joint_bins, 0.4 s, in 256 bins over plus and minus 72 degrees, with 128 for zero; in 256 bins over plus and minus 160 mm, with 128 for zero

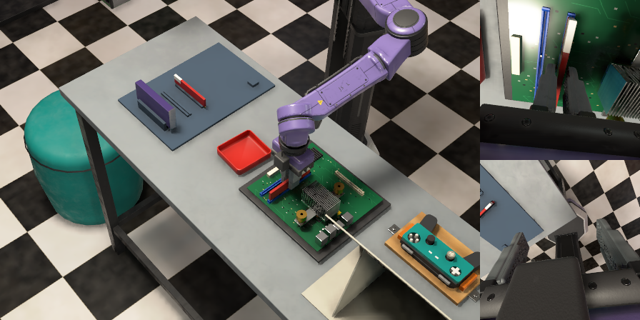R joints 146 -5 31 68 16 -96 60, 544 -40 333, 0 0 -100, 0 -100 0, 94. L joints 84 101 81 84 -61 -90 35, 348 659 55, 0 0 -100, -43 90 0, 15. Torso joints 782. Base. Camera 733 1596 1325, -17 -62 -76, -96 27 0

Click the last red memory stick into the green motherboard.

128 128 128 128 128 128 128 255 133 130 139 140 134 107 142 40 128 128 128 128
